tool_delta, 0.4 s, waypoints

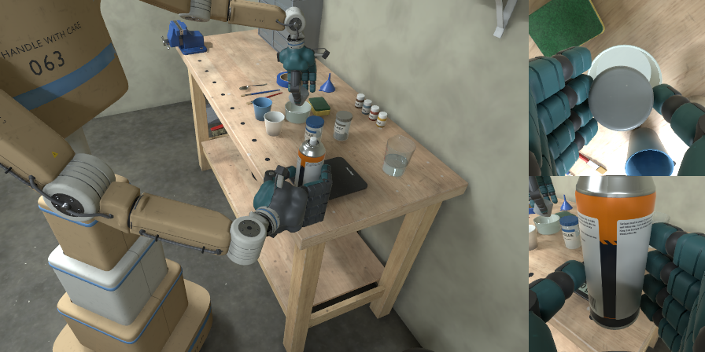R 117 625 694, 53 14 84, 85 0 -53, 59, tips 0 -45 180, 43 40 184, 14 40 184, -14 40 184, -43 40 184. L 151 709 1295, 15 99 -1, -25 3 -97, 57, tips 0 48 180, 43 -35 184, 14 -35 184, -14 -35 184, -43 -35 184. Camera 823, 1 66 75, 100 -2 0

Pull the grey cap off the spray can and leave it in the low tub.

R501500500500500500485t500524495i500490498m500490498r500490498l500490498 L497504530500497500485t500489498i500505498m500507498r500506498l500506499
